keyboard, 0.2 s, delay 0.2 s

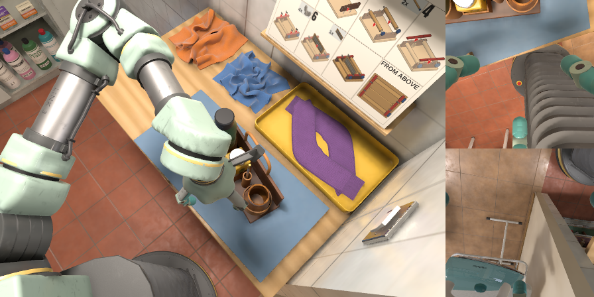R 211 608 -404, 0 100 0, -36 0 93, 142, tips 0 -82 147, 71 41 147, -71 41 147. L -15 581 163, 8 100 4, 80 -4 -60, 90, tips 0 53 147, 46 -26 147, -46 -26 147. Base. Camera 891, 0 92 40, 100 0 0

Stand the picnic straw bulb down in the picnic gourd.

L> z10
